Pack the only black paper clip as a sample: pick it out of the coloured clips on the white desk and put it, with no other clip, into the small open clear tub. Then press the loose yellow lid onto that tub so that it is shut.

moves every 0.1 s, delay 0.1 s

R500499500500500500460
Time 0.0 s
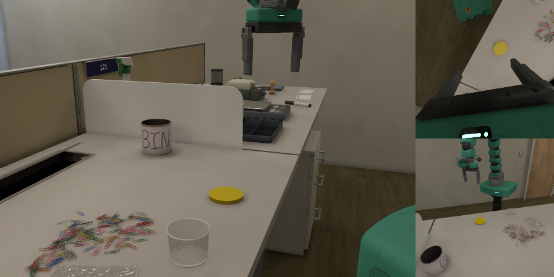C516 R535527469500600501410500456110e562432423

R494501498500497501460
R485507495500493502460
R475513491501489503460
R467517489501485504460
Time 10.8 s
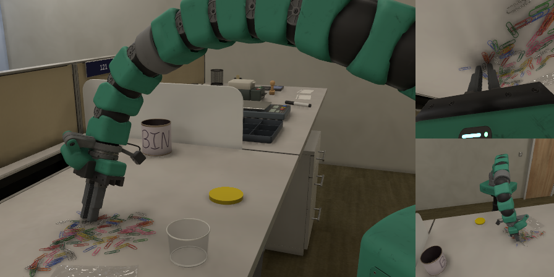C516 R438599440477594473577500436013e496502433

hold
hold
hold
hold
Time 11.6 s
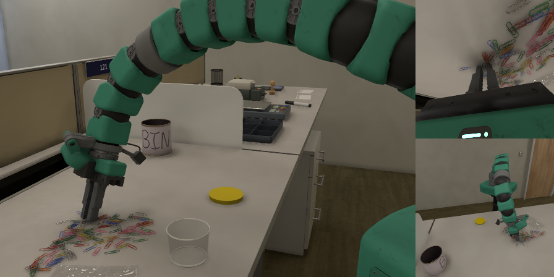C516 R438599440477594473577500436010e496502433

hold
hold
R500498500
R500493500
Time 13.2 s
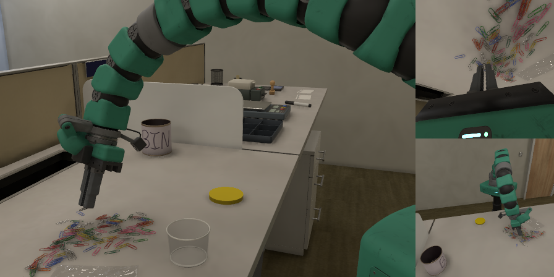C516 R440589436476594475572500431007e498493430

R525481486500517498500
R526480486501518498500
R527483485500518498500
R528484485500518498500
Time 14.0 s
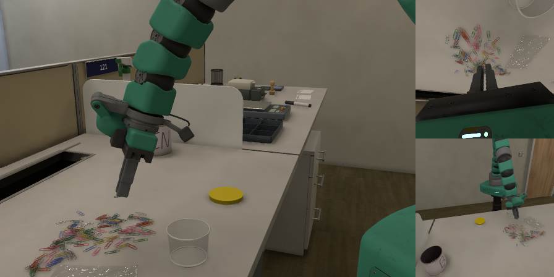C516 R462577424469595490528499404007e517468420

R529493485500518497500
R530496484500518497500
R531498484500518498500
R530497484501518498500
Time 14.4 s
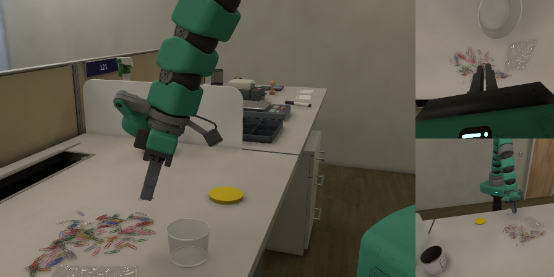C516 R474576417470595498502499400007e523462409

R530500485501518497500
R527500486500516498500
R524500488500513498500
R518499491501511498500
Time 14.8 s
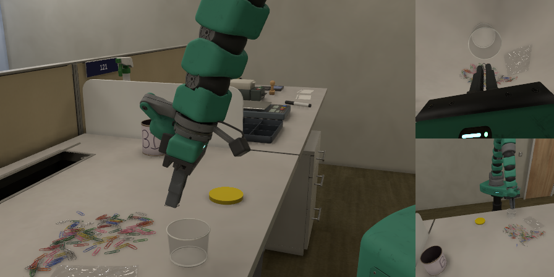C516 R485576411472596505480499402007e528458398

R513499492500508498500
R509499494500505499500
hold
R501498499
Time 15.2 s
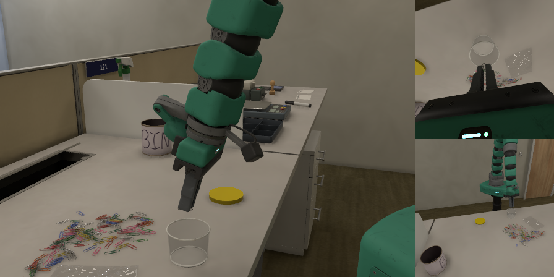C516 R491576408474596508468500405007e530458392

hold
hold
R497507499500501500500
R495518500
R495527500
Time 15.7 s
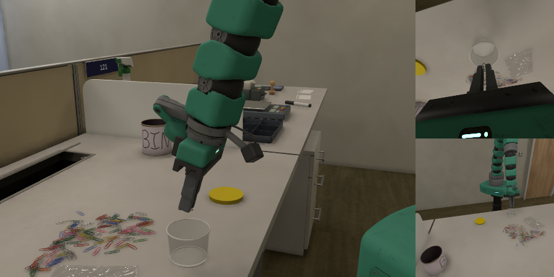C516 R491577408474596509467500405007e529458392

R497531500
R498532499
R499528500
R500521500
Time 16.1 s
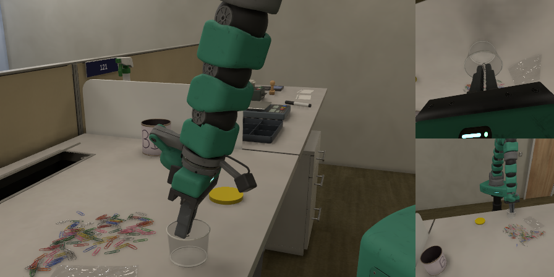C516 R489590408475596508467500406007e522469397

R500514499501500500510
R500506500
hold
R501499500500500501500
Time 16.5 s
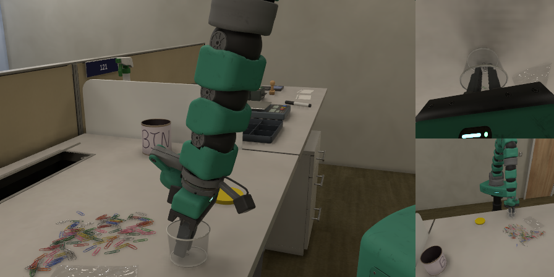C516 R489598408475596509467501406017e518475400

hold
hold
hold
R500485500
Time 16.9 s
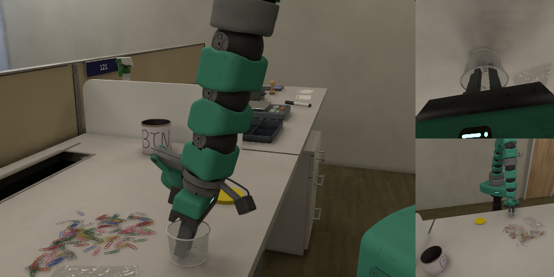C516 R489598408474596509467500406017e518475400

R500470500499500500500
R501456502
R502452507500501500540
R506461522500506499540
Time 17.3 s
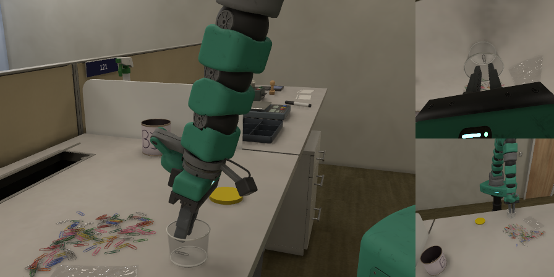C516 R489588408474596509467499406017e523466397

R511475538500511499540
R515492551500514500540
R518501553500514500540
R519506555500515500522
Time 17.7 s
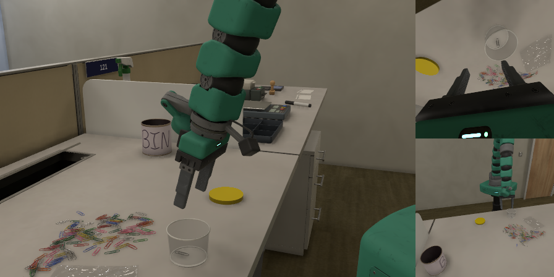C516 R493577422475596512455499410081e531458400

R519507555501515499500
R520507555501515499500
R518507555501515500500
R517509553501514501500
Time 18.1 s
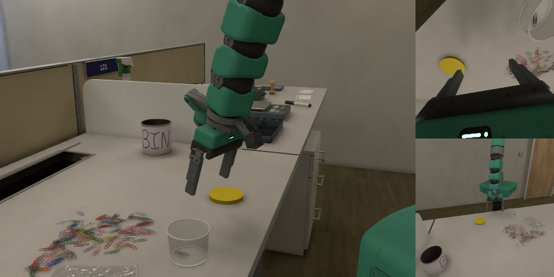C516 R501580445479596516438499422103e533462416

R516513547501512500500
R514517538501507500500
R510517529502503500500
R507514520
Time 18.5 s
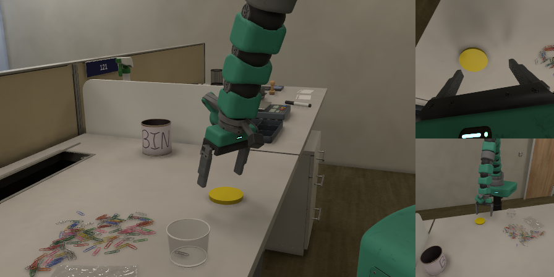C516 R508586464481596519426499432103e535468430

R504510512
R503505506
R501500502
hold
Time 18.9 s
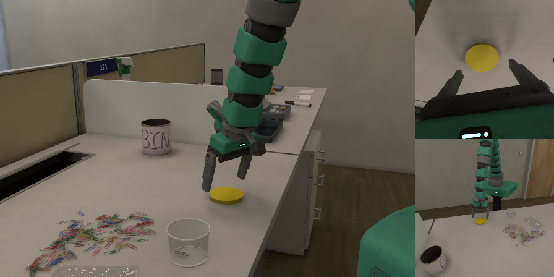C516 R510591470481596521426500433103e536473437

hold
R500507500
R500516502
R500518502
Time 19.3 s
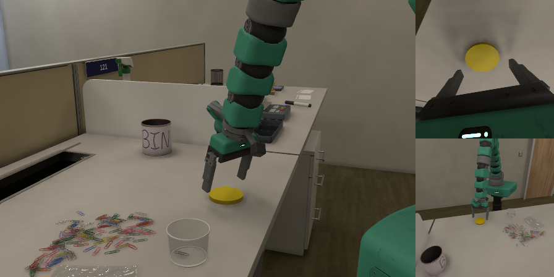C516 R510591471481596521426500433103e536473437

R501513502
R501506500
hold
hold
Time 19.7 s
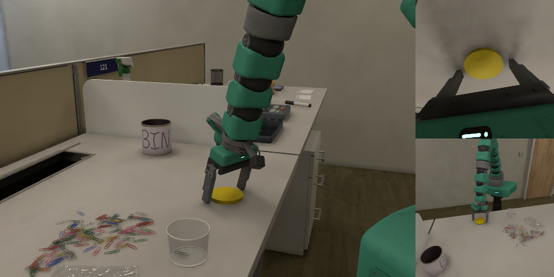C516 R510598471481596521426500433103e535479441

R500499499500499500460
R500499500500499500460
R500498500500500501460
R501498500500501501460
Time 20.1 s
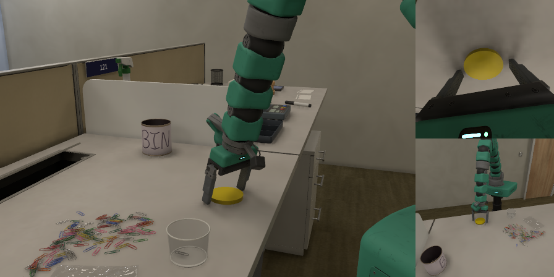C516 R510599471481596521426500432094e535479441

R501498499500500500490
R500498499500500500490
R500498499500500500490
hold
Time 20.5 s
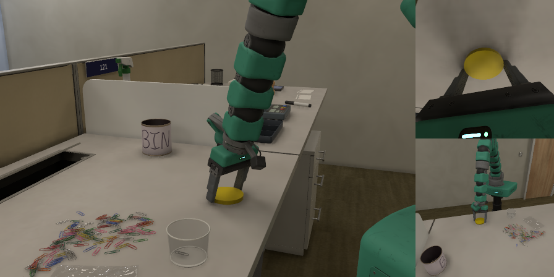C516 R510599471480596521426500433080e536479441

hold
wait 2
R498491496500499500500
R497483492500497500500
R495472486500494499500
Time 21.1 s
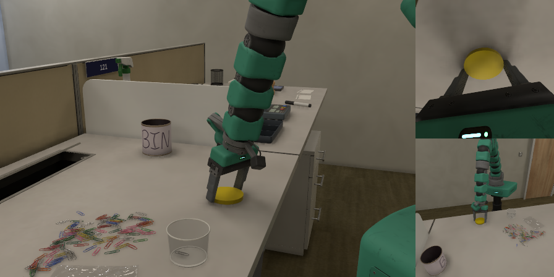C516 R510599471481596521426500433080e536478440

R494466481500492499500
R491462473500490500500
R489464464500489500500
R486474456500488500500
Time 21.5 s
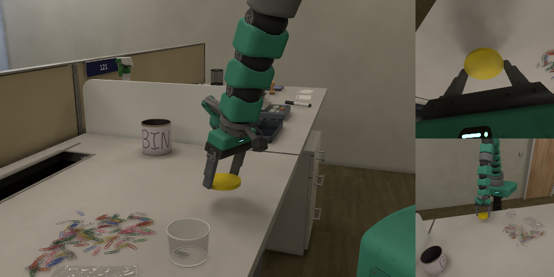C516 R507585463479596519434500425081e537467431

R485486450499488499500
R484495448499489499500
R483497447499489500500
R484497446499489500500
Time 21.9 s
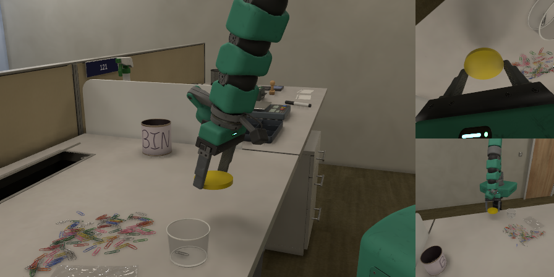C516 R501579443477596516447501415081e535461416

R485499447499489500500
R486500449499489500500
R487501455499490500500
R489503463499493500500
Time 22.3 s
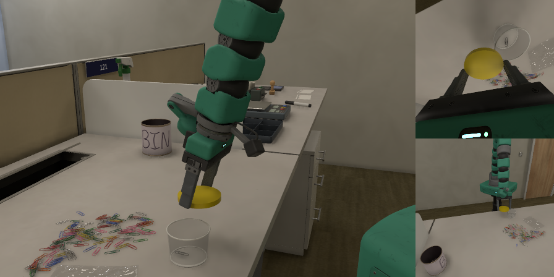C516 R494579422474596512460501408080e531460402

R491506471499495501500
R494507480
R496506488500499500500
R498503494
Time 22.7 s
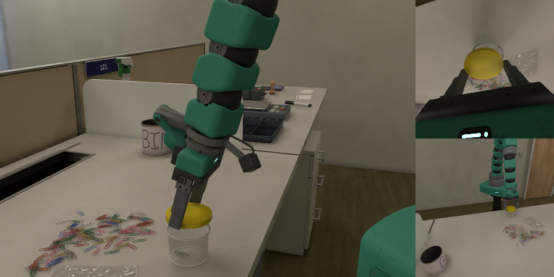C516 R490581409473596509468500405080e527461395

hold
hold
hold
R501499500
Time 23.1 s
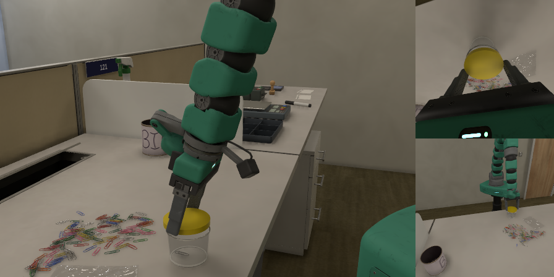C516 R490582408474596509468500405080e526462393

R501501500500500501500
R502503499
R501504499
R500504500
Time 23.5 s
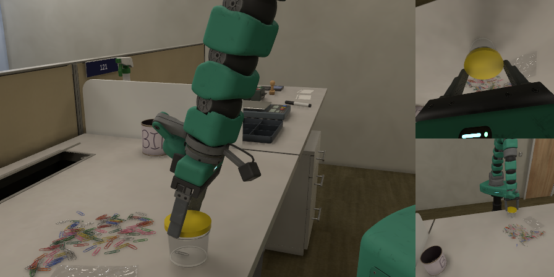C516 R490584408473596509468500405080e526463395

R500504500
R500503500
R500505500
R500507500
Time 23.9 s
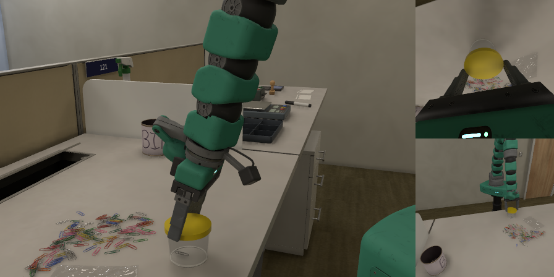C516 R490585408473596510468500405080e525464395

R500509500
R500510500
R500509500499500500500
hold
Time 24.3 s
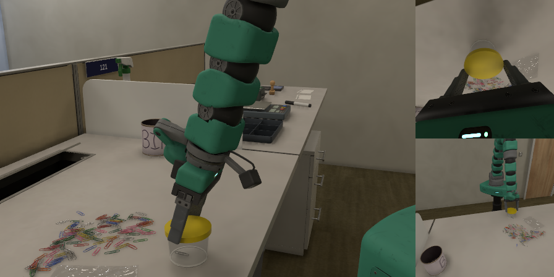C516 R490586408472596510467500405080e525465396

hold
hold
R500503500
R500499500500500499519
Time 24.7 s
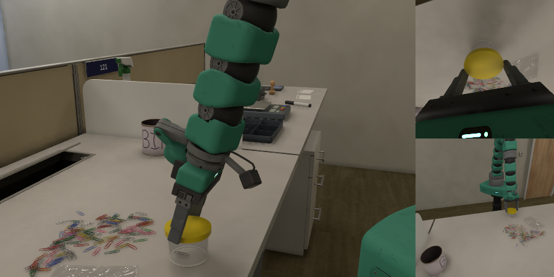C516 R490586408472595509468500405080e525465397

R500498500
hold
hold
R501496499
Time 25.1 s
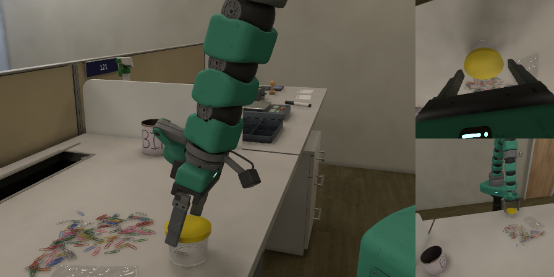C516 R490586408473596509468500405099e525465396

R502488499
R503478499
R507470498
R511468496
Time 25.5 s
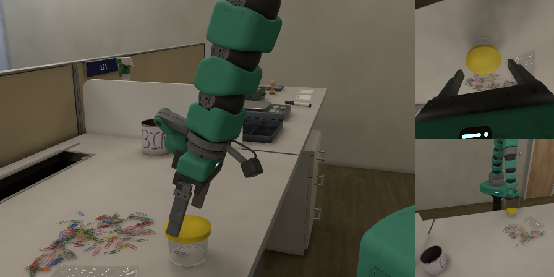C516 R491580408472596510468500405099e527462394

R514470495
R514474495e520481485
R513480496e516486486
R510485496
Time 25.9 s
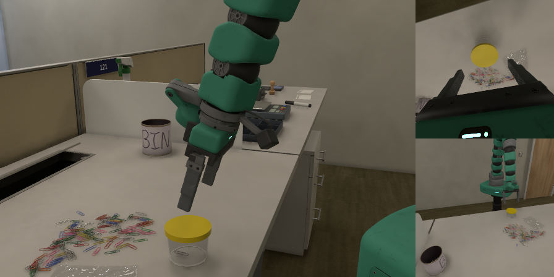C516 R496569406472595510468500405099e537452388

R505492497
hold
R500498500
hold
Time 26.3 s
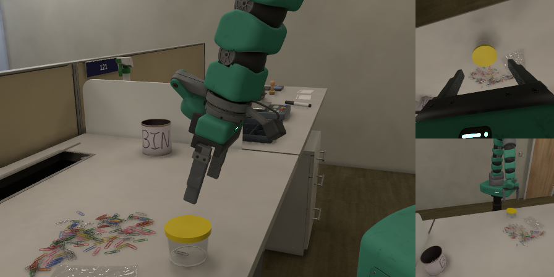C516 R498566405472596509468500405099e540449385

hold
hold
hold
hold
